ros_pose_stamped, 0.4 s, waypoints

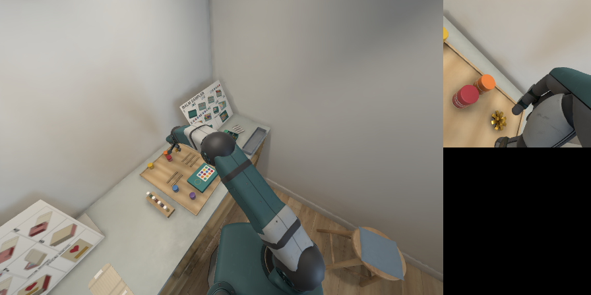R 538 552 104, 12 -7 -99, 52 86 0, 23, tips 15 21 124, 15 73 126, 7 43 74. Base. Head 9 51. Camera 15 185 815, 62 10 -78, 16 -99 0
pose: {position: {x: 0.5382, y: 0.5522, z: 0.1039}, orientation: {x: 0.267, y: 0.961, z: -0.020, w: 0.066}}
gripper: {position: 0.0227}
thumb: {thumb_x: 0.0151, thumb_y: 0.0207, thumb_z: 0.1244}
index: {index_x: 0.0153, index_y: 0.0732, index_z: 0.1257}
middle: {middle_x: 0.0065, middle_y: 0.0435, middle_z: 0.0740}
base: {forward: 0.0000, left: 0.0000, turn_left: 0.000}
head: {pan: 0.159, tilt: 0.890}

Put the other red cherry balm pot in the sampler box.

pose: {position: {x: 0.5012, y: 0.6076, z: 0.0805}, orientation: {x: 0.226, y: 0.971, z: -0.017, w: 0.070}}
gripper: {position: 0.0229}
thumb: {thumb_x: 0.0152, thumb_y: 0.0204, thumb_z: 0.1244}
index: {index_x: 0.0151, index_y: 0.0724, index_z: 0.1258}
middle: {middle_x: 0.0065, middle_y: 0.0434, middle_z: 0.0739}
